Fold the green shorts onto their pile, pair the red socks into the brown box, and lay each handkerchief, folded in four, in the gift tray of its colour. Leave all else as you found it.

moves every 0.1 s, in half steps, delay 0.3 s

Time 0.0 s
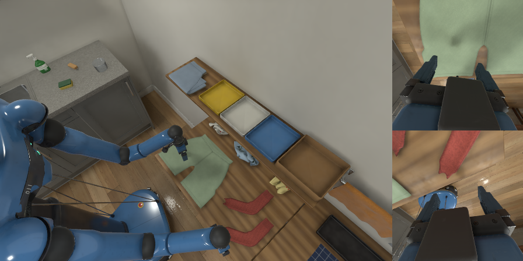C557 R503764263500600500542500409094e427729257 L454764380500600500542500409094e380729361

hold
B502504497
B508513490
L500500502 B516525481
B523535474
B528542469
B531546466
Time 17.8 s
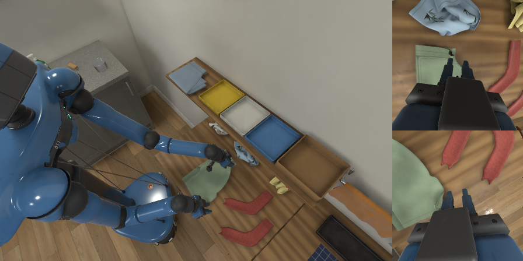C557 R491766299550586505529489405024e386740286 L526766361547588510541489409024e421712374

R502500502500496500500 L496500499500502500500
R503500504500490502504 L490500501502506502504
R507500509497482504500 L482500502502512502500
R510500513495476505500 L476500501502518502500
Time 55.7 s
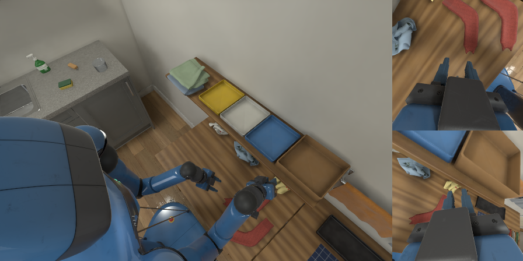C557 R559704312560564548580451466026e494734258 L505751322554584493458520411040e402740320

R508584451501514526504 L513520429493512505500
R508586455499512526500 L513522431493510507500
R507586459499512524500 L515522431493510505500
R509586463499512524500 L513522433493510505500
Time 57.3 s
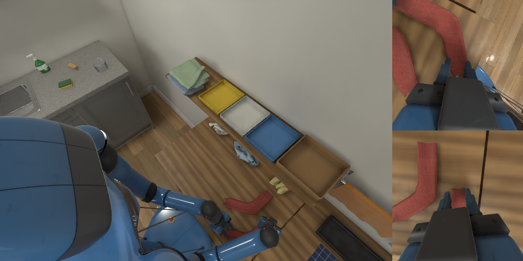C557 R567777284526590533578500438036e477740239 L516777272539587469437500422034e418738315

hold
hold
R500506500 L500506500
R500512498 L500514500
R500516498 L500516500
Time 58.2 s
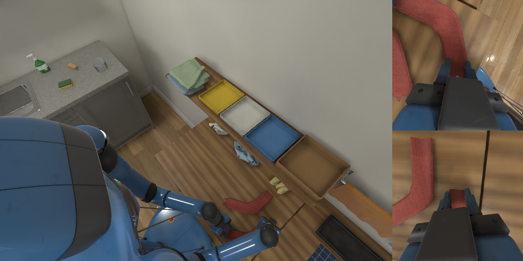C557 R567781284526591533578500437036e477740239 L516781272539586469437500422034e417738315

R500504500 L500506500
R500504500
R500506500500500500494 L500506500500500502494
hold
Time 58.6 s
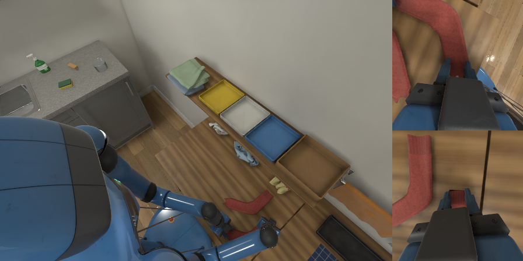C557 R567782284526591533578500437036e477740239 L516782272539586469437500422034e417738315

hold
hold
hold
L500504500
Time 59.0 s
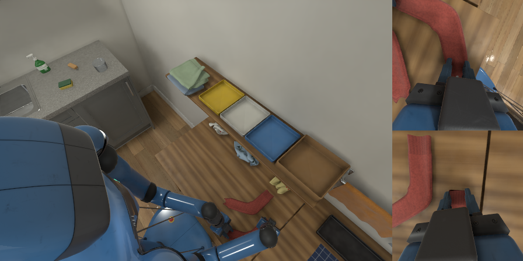C557 R567782284527590533578500437036e477740239 L516782272539586468437500422029e417738315

R500504500
L500506500
hold
hold
R500506500
hold
hold
hold
R500504500
hold
R500506500 L500504500
hold
L500506500
R500504500
hold
R500506500
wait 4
R500504500
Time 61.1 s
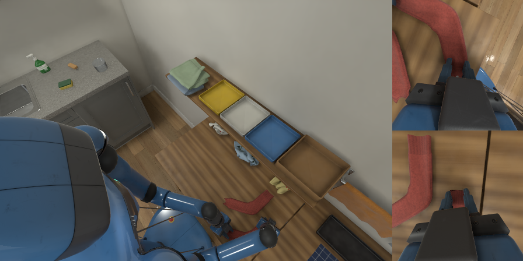C557 R567782284527591533578500437030e477740239 L516782272539586468437500422029e417738315

hold
R500506500
hold
hold
hold
hold
hold
R500504500
hold
R500506500
hold
hold
hold
hold
hold
R500504500
hold
R500506500
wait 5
R500504500500500500494 L500506500500502500494
hold
R500506500
hold
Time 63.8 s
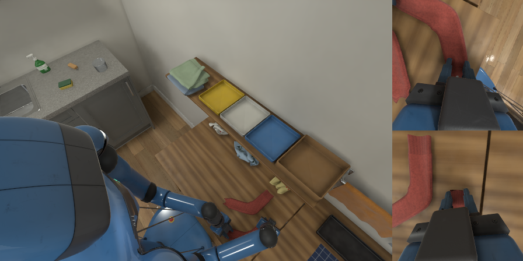C557 R567782284527590533578500437030e477740239 L516782272539586468437500422029e417738315

hold
hold
R500506500500500502494 L500504500500498502494
L500506500
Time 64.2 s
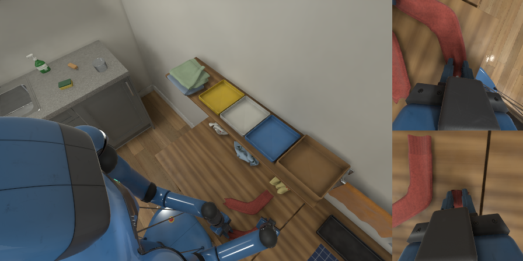C557 R567782284527590533578500437024e476740239 L516782272539586468437500423023e417738315

hold
hold
R500504500500500500494 L500506500502500500494
hold
R500506500498500500497
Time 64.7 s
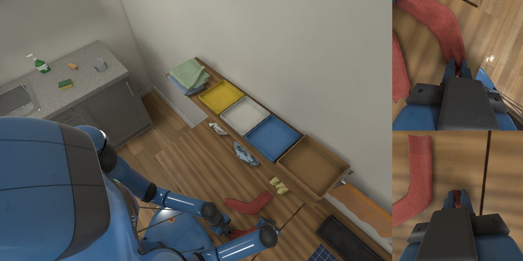C557 R567782284527590533578500437018e476740239 L516782272539586468437499422017e417738315

hold
R500506500500500502497 L500506500500502502497
L500506500500502502497
R502506498500500502503 L500506502500500500497
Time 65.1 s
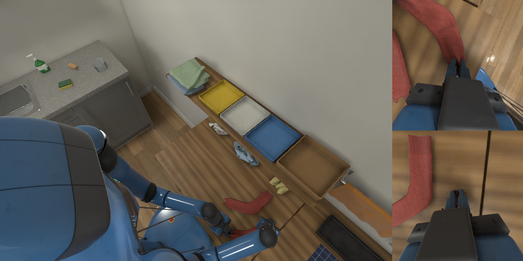C557 R567782284527590533578499437010e476740239 L516782272540586469437500422011e417738315

hold
R500504500500500500495
hold
R500506500
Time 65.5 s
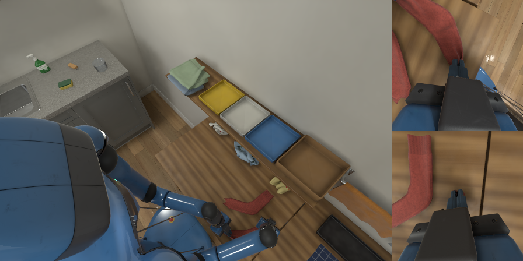C557 R567782284527591533578500437005e477740239 L516782272539586468437500422004e417738315

L500506500500500502490
hold
hold
hold
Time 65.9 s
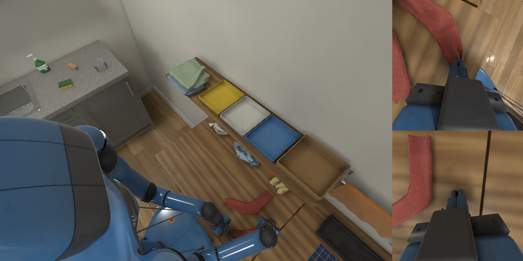C557 R567782284527590533578500437005e476740239 L516782272540586468437500422004e417738315

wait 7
R502498500 L500500500
R502490500 L500492502
R504476503 L502476502
R504464503 L502464502
R503458504 L504458503
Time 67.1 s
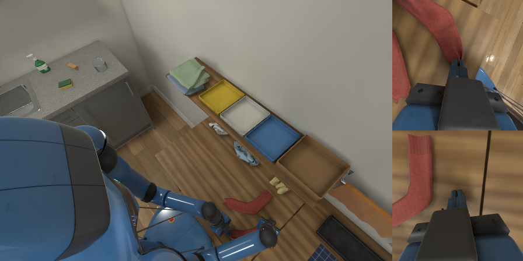C557 R567782284527591533578500437003e476740239 L516782272539586468437500422003e417738315

R505458507 L505458505
R507458507 L509458507
R511458509 L511458511
R512460514 L512458514
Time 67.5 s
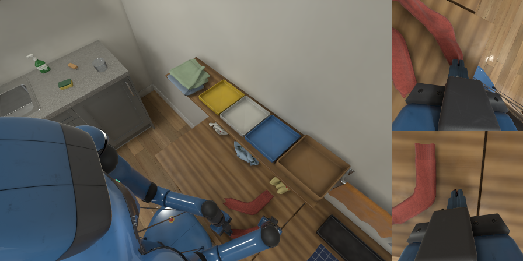C557 R568775285527591533578500437003e478739239 L516775272539586468437500422003e418738314

R512462518 L512462516
R514464520 L514464520
R515468524 L515468524
R518478531 L516478530
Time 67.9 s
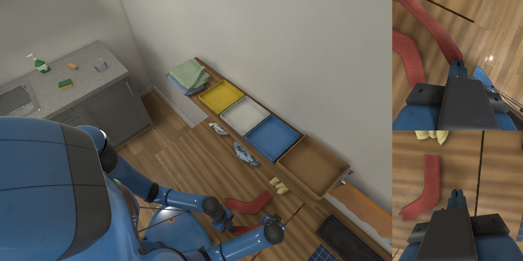C557 R570766287527591533578500437003e483739241 L519766274539586468437499422003e422737314

R520488535 L519488537
R517498539 L519498539
R515504540 L517506539
R513510542 L513512540
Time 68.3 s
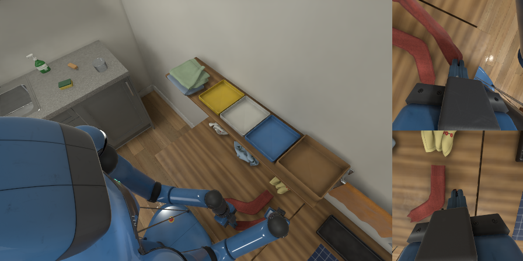C557 R573760292526591533578500437003e490737245 L522759280539586468437499422003e426736315

R509514541 L507514541
R503518539 L501518538
R497522536 L497524536
R494526533 L496528534
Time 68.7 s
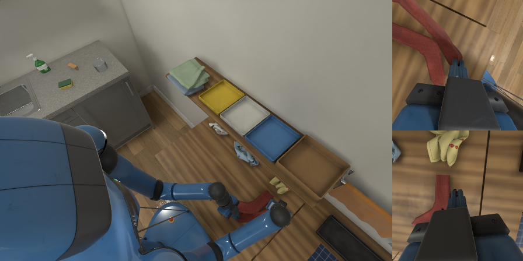C557 R577760301526591533578500437003e494735249 L526760289539586468437499422003e428736317

R494530529 L494530531
R494532529 L494532529
R494534528 L494534528
R495534526 L494536528
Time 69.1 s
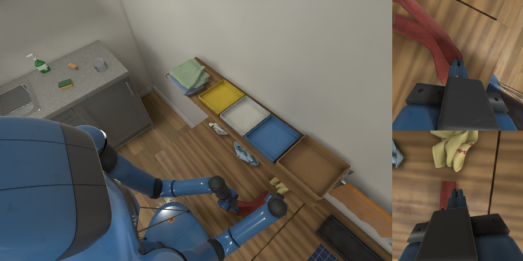C557 R577765309526591533578500437003e495735251 L526765297539586468437499423003e426736319

R495534526 L495536526
R495532524 L495534524
R495530520 L495530520
R496524514 L496524514
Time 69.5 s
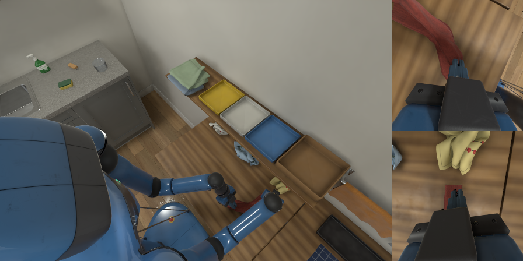C557 R575773315526591533578500437003e494735253 L524773303539586468437499423003e423737320

R499516508 L499516508
R499508504 L499508504
hold
hold
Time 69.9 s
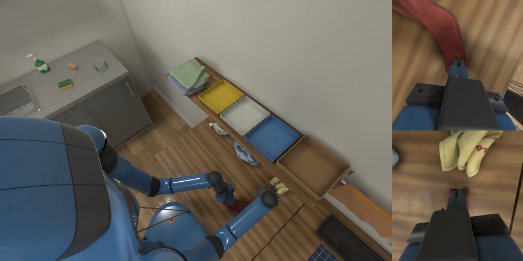C557 R575780320526591533578500437003e494734254 L523780307539586468437499422003e421738321

hold
R500498498500500500515 L500498500500500500515
R500500498500500500506 L500498500500500500506
hold
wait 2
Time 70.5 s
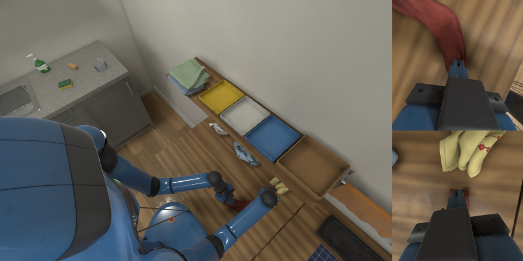C557 R575781320527591533578500437003e494734254 L523781308539586468437499422003e421738321

hold
L500500500500500500497
hold
L500500500500500500505
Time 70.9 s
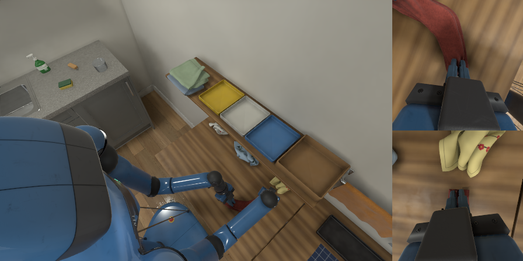C557 R575781320527591533578500437009e494734254 L524781308539586468437499422009e421738321

hold
hold
hold
hold
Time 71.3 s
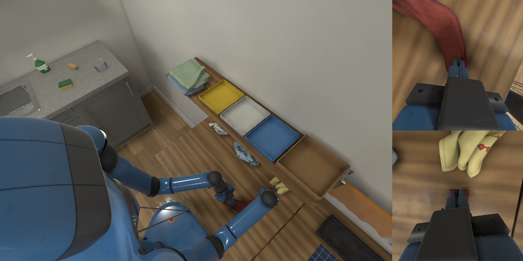C557 R575781320527591533578500437009e494734254 L524781308539586468437499422004e421738321

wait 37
R500500500500500500508 L498500500500500500508
hold
hold
hold
R500500500500500500508 L500498500500500500508
hold
R500500500500500500509 L500500500
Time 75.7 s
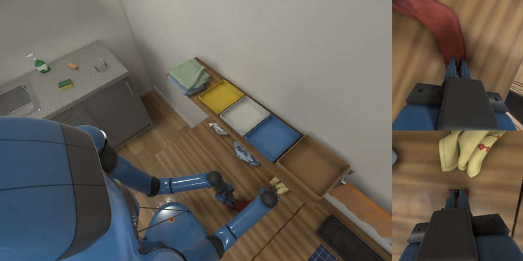C557 R575781320526591533578500437017e494734254 L523781308539586468437499422016e421738321

hold
hold
L500500500
hold
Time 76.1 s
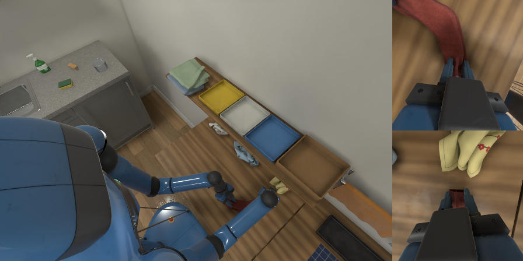C557 R575781320526591533578500437034e494734254 L523781308539586468437499422024e421738321

R496492499500498500500 L497492504502498500500
R494482497498494500504 L495480507502494500500
R493468495498490500500 L490464515500490500500
R489456492498488502508 L485454522500488500511
R483464488498484502500 L480454530500480500500
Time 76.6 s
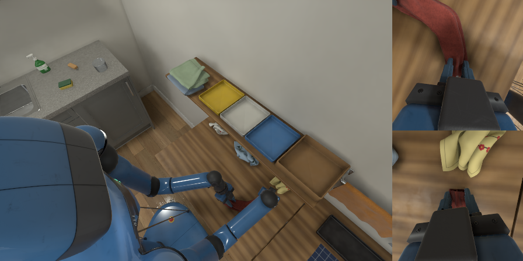C557 R574780320526591533579500438034e494734254 L523780309539587469438500422024e421738321

R481476487496480501500 L477462535500474500500
R479486487496478503500 L481472538500472500500
R477488487496478503505 L485478540500470500500
R476492485496478501500 L486482545500470502500
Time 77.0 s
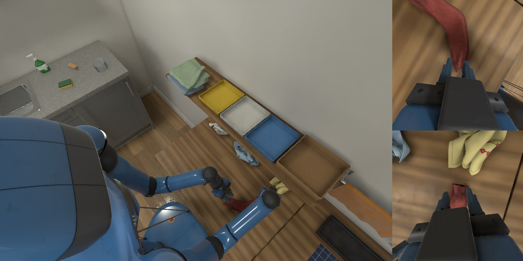C557 R571772318522591534585499447042e494735254 L519770314543586474448500414034e418738321

R476494487496478501500 L488484547500470502500
R474496486494478501500 L490486549502470500500
R472496484494478501506 L492488549502470500500
R472496484496476503500 L493486552500468500500
